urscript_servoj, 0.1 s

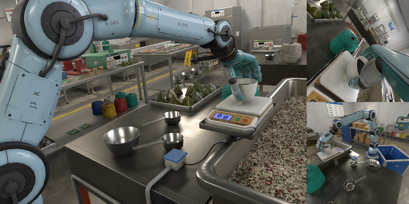R joints -35 11 11 82 -1 30 -22, 879 432 213, 29 -9 -95, 61 79 11, 70, tips 18 9 148, 25 96 150, 5 98 149, -15 93 145, -33 94 130. Camera 532 -310 474, 4 94 -33, 99 -8 -12
servoj([-0.6029, 0.1945, 0.1942, 1.4307, -0.0130, 0.5206, -0.3881])
rq_move(98)
set_thumb([0.018, 0.009, 0.148])
set_index([0.025, 0.096, 0.150])
set_middle([0.005, 0.098, 0.149])
set_ring([-0.015, 0.093, 0.145])
set_little([-0.033, 0.094, 0.130])

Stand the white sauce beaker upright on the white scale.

servoj([-0.6029, 0.1890, 0.2057, 1.4474, -0.0142, 0.4976, -0.3870])
rq_move(131)
set_thumb([0.018, 0.013, 0.148])
set_index([0.025, 0.093, 0.150])
set_middle([0.005, 0.097, 0.149])
set_little([-0.033, 0.095, 0.130])
